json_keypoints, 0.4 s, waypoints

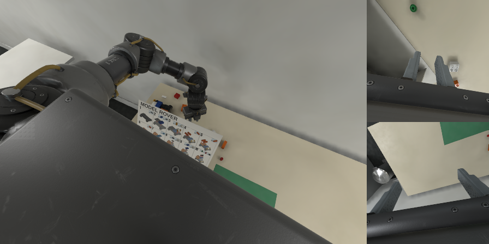R 357 -477 550, 0 0 -100, 0 100 0, 110. L 467 194 119, 0 -1 -100, 75 -66 0, 29. Base. Head 32 62. Camera 105 35 830, 40 25 -88, 53 -85 0
{"right": {"points": [356.9, -477.4, 669.7, 356.9, -542.3, 549.7, 356.9, -412.3, 549.8]}, "left": {"points": [466.6, 195.0, 239.3, 485.3, 178.1, 119.4, 448.1, 210.5, 119.2]}, "base": [0.0, 0.0, 0.000], "head": [0.557, 1.080]}

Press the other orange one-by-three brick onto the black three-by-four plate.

{"right": {"points": [357.1, -478.1, 669.4, 357.0, -542.9, 549.2, 357.1, -412.9, 549.5]}, "left": {"points": [470.3, 74.0, 222.1, 478.8, 50.7, 102.1, 461.5, 96.9, 102.1]}, "base": [-0.1, 0.1, 0.000], "head": [0.556, 1.080]}
